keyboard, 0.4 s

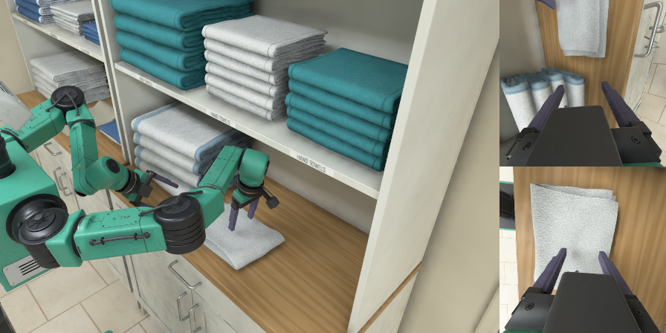R -22 754 864, -16 97 18, 72 0 69, 64. L -243 709 912, 52 71 46, -46 70 -55, 75. Camera 810, 0 55 84, 100 0 0

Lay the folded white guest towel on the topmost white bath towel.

R> a9 f19 w8 L> r1
